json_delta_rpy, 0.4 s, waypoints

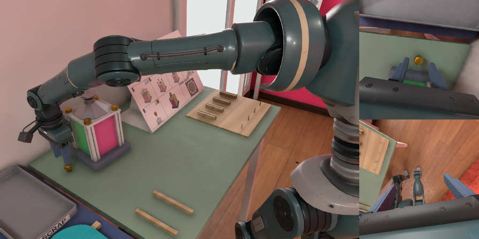R 357 -215 371, 0 0 -100, 0 -100 0, 110. L 222 751 55, 0 0 -100, 74 67 0, 46. Base. Camera -458 493 614, 82 -12 -55, -15 -99 0

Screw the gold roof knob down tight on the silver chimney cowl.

{"right": {"position": {"x": -0.1, "y": -0.1, "z": -0.1}}, "left": {"position": {"x": 3.2, "y": -2.4, "z": -13.1}, "grip": 0.38}, "base": {"forward": 0.2, "left": -0.2, "turn_left": 0.0}}
